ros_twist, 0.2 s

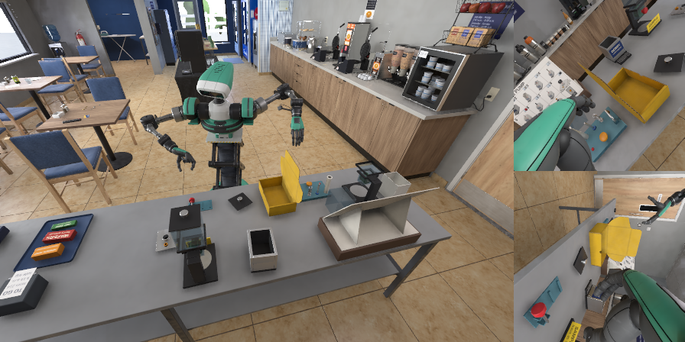R 543 -142 192, 78 21 -59, -26 97 0, 48, tips 15 15 125, 24 78 126, 7 78 126, -10 40 66, -22 39 60. L 361 500 294, 0 0 -100, -100 0 0, 96, tips 15 26 115, 21 -118 116, 4 -119 117, -12 -120 113, -29 -116 93. Base. Camera 1545 307 963, -79 -2 -61, -2 100 -1

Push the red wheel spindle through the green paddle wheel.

right_twist: {linear: {x: 0.140, y: 0.046, z: -0.231}, angular: {x: 0.00, y: 0.00, z: 0.00}}
right_gripper: {position: 0.048}
right_thumb: {thumb_x: 0.000, thumb_y: 0.000, thumb_z: 0.000}
right_index: {index_x: 0.000, index_y: 0.000, index_z: 0.000}
right_middle: {middle_x: 0.000, middle_y: 0.000, middle_z: 0.000}
right_ring: {ring_x: 0.000, ring_y: 0.000, ring_z: 0.000}
right_little: {little_x: 0.000, little_y: 0.000, little_z: 0.000}
left_twist: {linear: {x: 0.000, y: 0.000, z: 0.000}, angular: {x: 0.00, y: 0.00, z: 0.00}}
left_gripper: {position: 0.096}
left_thumb: {thumb_x: 0.000, thumb_y: 0.000, thumb_z: 0.000}
left_index: {index_x: 0.000, index_y: 0.000, index_z: 0.000}
left_middle: {middle_x: 0.000, middle_y: 0.000, middle_z: 0.000}
left_ring: {ring_x: 0.000, ring_y: 0.000, ring_z: 0.000}
left_little: {little_x: 0.000, little_y: 0.000, little_z: 0.000}
cmd_vel: {linear: {x: 0.000, y: 0.000}, angular: {z: 0.00}}
